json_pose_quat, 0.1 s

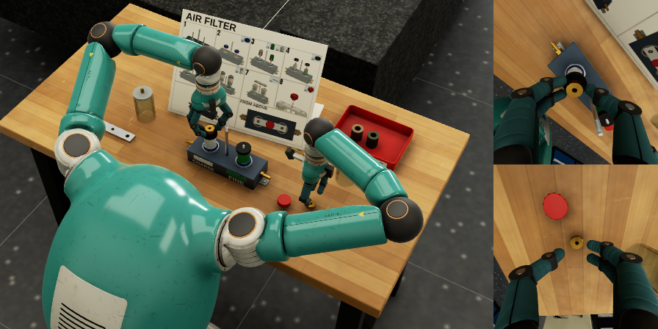R 383 -254 896, 0 0 -100, 100 0 0, 33, tips 0 -25 145, 12 25 147, -12 24 147. L 397 59 964, -1 0 -100, 74 -67 0, 27, tips 0 22 144, 12 -21 146, -12 -21 146. Base. Camera -653 -660 2337, 55 32 -77, 50 -86 0
{"right": {"position": [0.383, -0.254, 0.896], "rotation": [0.001, 0.706, 0.708, 0.000], "gripper": 0.033, "thumb": [0.000, -0.025, 0.145], "index": [0.012, 0.025, 0.147], "middle": [-0.012, 0.024, 0.147]}, "left": {"position": [0.397, 0.059, 0.964], "rotation": [0.001, -0.914, -0.406, 0.003], "gripper": 0.027, "thumb": [0.000, 0.022, 0.144], "index": [0.012, -0.021, 0.146], "middle": [-0.012, -0.021, 0.146]}, "base": [0.000, 0.000, 0.000]}

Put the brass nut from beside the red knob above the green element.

{"right": {"position": [0.383, -0.254, 0.897], "gripper": 0.032, "index": [0.012, 0.024, 0.146], "middle": [-0.012, 0.025, 0.146]}, "left": {"position": [0.397, 0.060, 0.964], "rotation": [0.000, -0.778, -0.628, 0.003], "gripper": 0.032, "thumb": [0.000, 0.025, 0.145], "index": [0.012, -0.023, 0.146], "middle": [-0.012, -0.024, 0.146]}}
